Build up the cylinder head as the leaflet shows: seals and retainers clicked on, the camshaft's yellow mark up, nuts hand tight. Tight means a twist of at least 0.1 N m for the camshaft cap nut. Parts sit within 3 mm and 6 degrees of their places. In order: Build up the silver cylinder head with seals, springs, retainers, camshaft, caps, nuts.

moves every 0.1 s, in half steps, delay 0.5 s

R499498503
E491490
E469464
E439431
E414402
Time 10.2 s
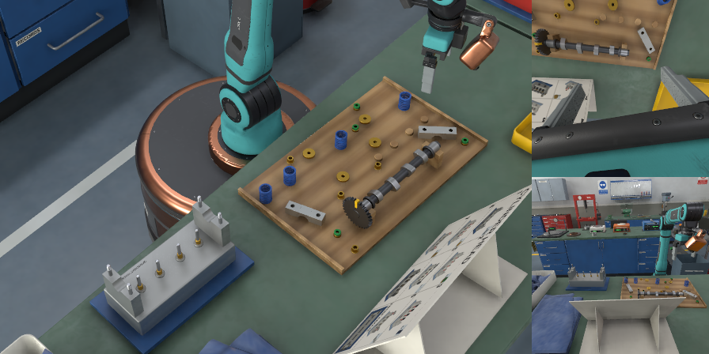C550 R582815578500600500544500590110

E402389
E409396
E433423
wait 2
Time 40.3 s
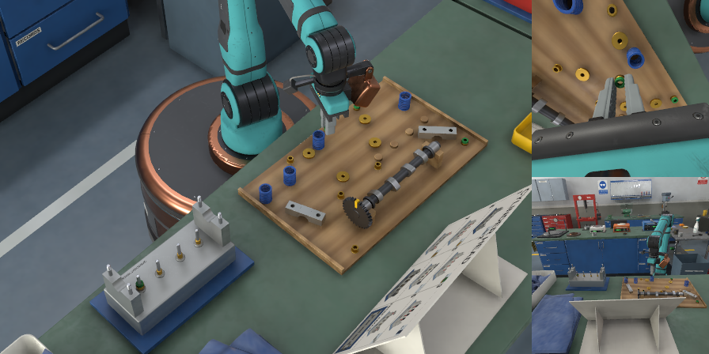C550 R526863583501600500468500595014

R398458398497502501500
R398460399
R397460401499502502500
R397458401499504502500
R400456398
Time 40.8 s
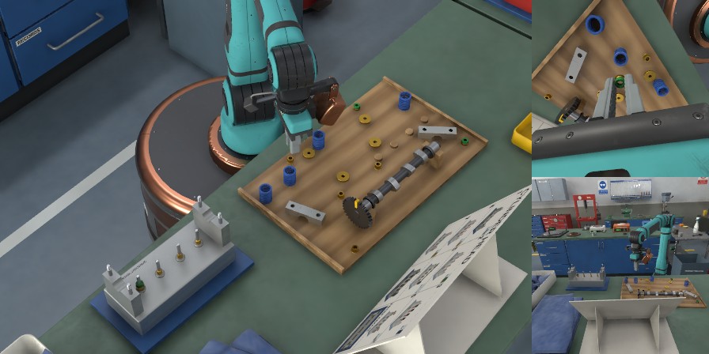C550 R506855563501600501470500595014

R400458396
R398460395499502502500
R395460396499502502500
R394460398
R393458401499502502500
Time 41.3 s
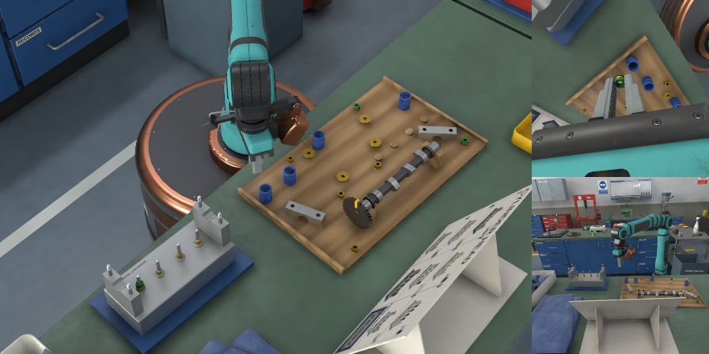C550 R487847543501600500471500596014

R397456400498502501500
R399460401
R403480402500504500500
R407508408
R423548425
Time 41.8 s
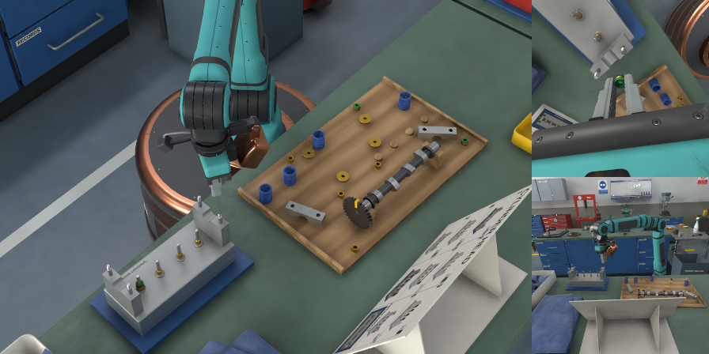C550 R467839522501600501473500596014

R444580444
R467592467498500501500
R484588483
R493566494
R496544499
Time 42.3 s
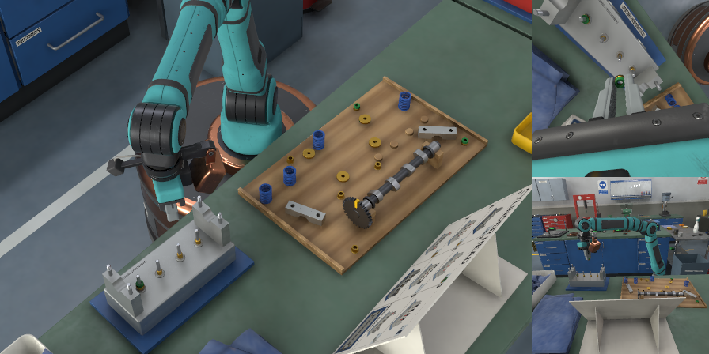C550 R448834502501600500475500597014

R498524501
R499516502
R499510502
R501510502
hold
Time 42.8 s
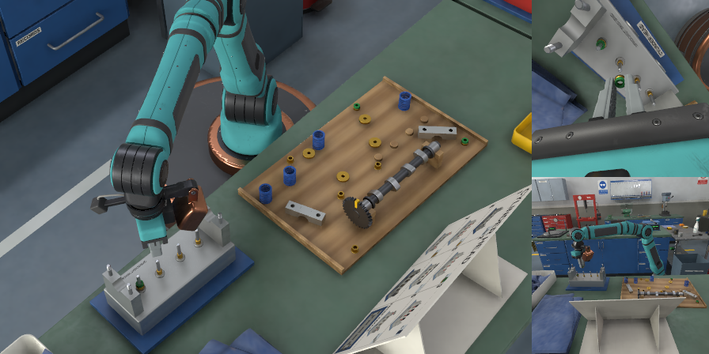C550 R441850495500600500475500597014

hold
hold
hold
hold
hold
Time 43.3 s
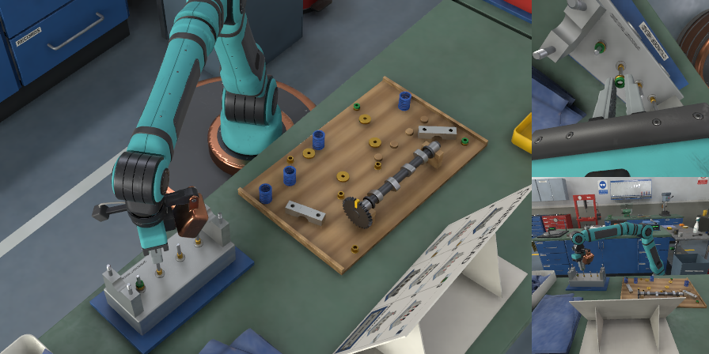C550 R441854494500600500475500597014

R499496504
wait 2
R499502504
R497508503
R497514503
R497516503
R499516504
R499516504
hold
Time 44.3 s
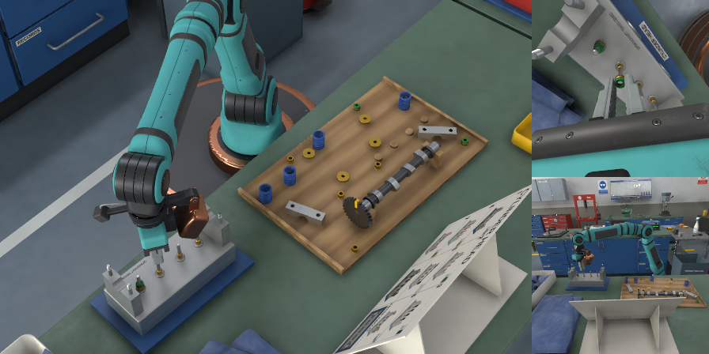C550 R441855495500600500475500597014

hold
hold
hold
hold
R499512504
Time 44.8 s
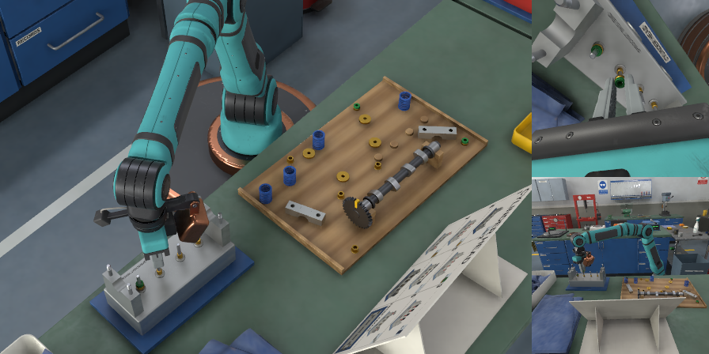C550 R441858495500600500475500597014

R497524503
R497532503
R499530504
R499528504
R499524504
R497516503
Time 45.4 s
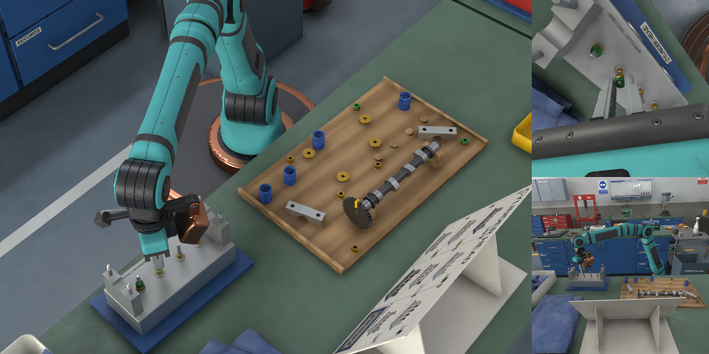C550 R441860495500600500475501597014

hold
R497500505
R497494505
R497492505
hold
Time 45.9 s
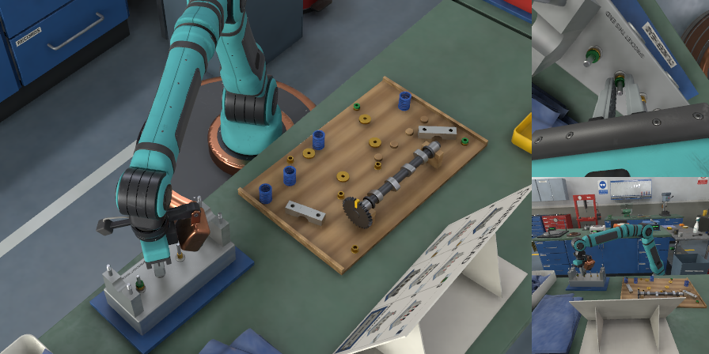C550 R441865495500600499475501597014

hold
hold
R497492505502500501514
R497492505502500501510
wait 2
R500488500
R500470500
R503440503
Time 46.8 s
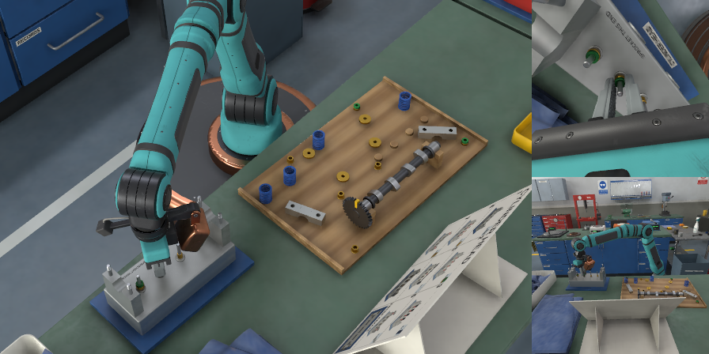C550 R440865495501600500475501597024

R508408508
R521386522498502499500
R536376543
R555390568500504500500
R574418591500504500500
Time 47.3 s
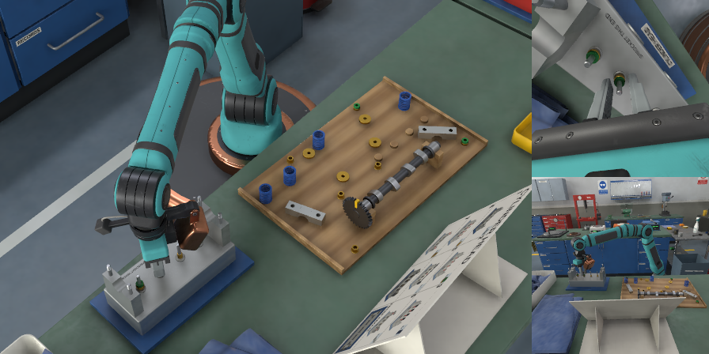C550 R440864495501600500475500597024

R587452606500506500500
R593480617500506500500
R597498622500508500500
R597510623500508500500
R598512622500508498500
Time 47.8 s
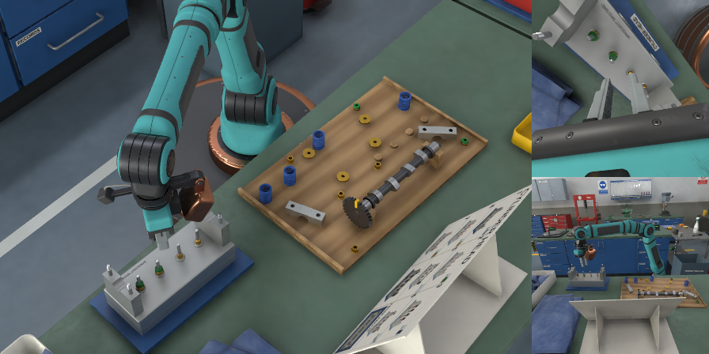C550 R445844500501600500476500597024

R599512622500508498500
R600512623500508498500
R599512624500508500500
R599514620500508500500
R597514617
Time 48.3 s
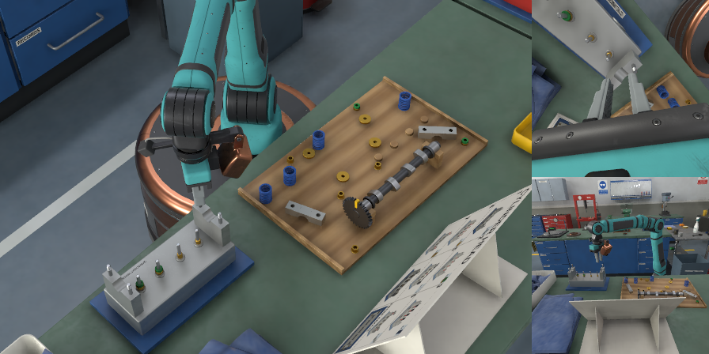C550 R463839521500600500480500598024

R596516615500506498500
R595516614500508498500
R596516616500508498500
R596516619500508498500
R596516619502508498500
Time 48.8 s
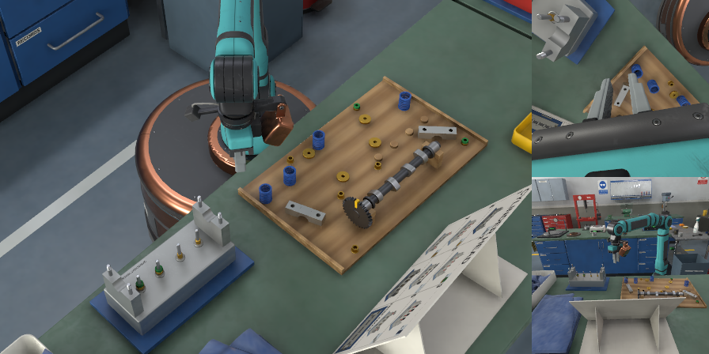C550 R483842544500600499486501599024

R597516618502508498500
R598516617502508498500
R597514618500508498500
R596512619500508498500
R598510619500508498500
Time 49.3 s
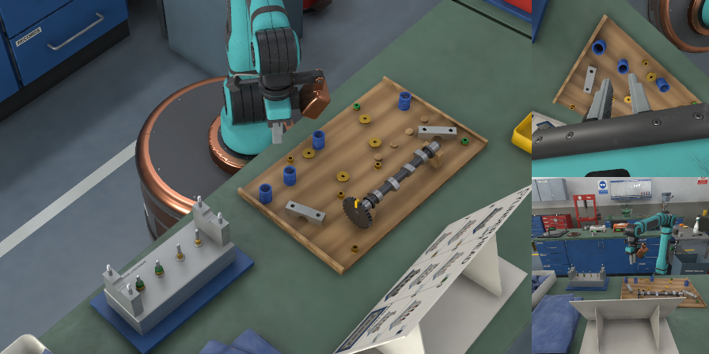C550 R502846566500600499490501600024

R599512620
R596514621500506498500
R591524618502506498500
R584536609502506498500
R573560593
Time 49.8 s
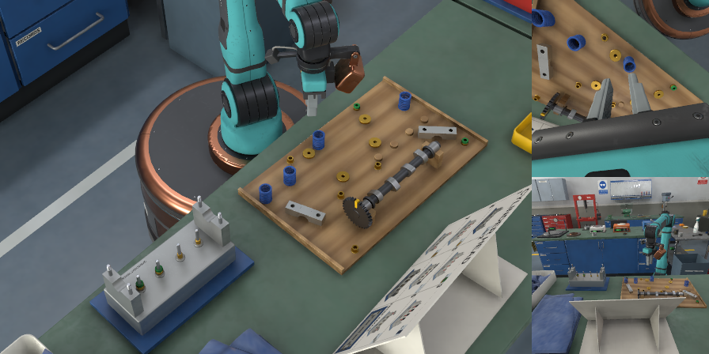C550 R521850589500600499496501600024

R558584570
R538592546500502498500
R522584524
R510562510
hold
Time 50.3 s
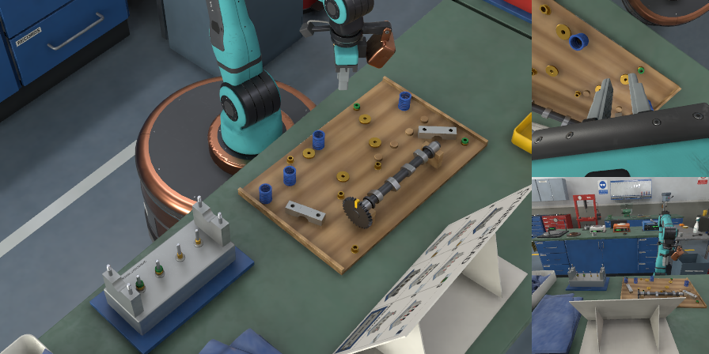C550 R539854612500600499500501600024

hold
hold
hold
hold
hold
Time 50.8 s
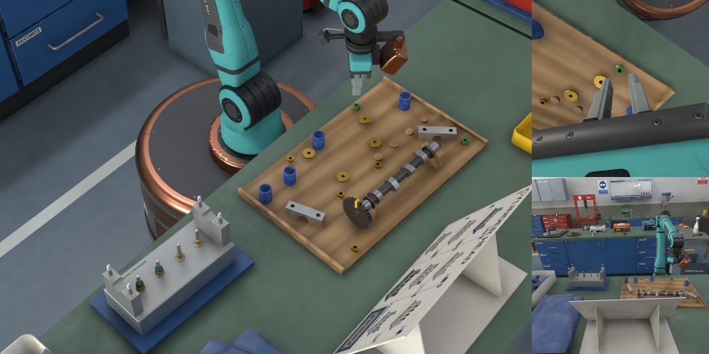C550 R547870621500600499502501600024

hold
R498500500
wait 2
R500512500
R500524498
R502540498
R502548498
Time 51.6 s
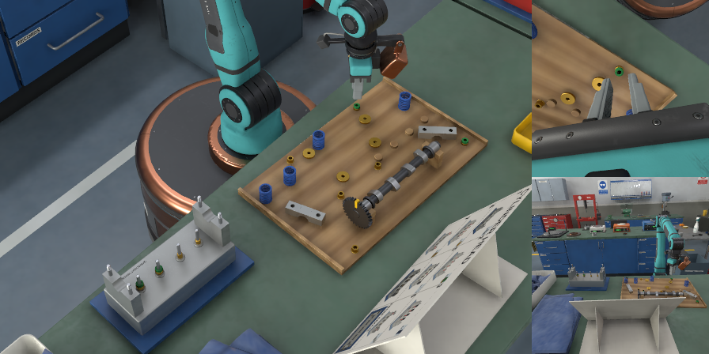C550 R548872621500600499502500600024

R500548498
R500542500
R498526500
hold
hold
